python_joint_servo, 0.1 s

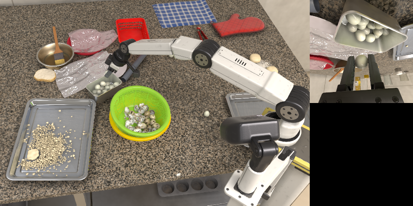R joints -2 77 40 16 37 -31, 830 61 114, 45 18 -87, -38 92 0, 22. Camera 105 828 1134, 35 -55 -76, -82 -57 5
arm.servo_j([-0.042, 1.337, 0.695, 0.278, 0.641, -0.535])
arm.gripper.move(0.022)

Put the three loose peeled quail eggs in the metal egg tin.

arm.servo_j([-0.042, 1.370, 0.674, 0.295, 0.619, -0.550])
arm.gripper.move(0.021)
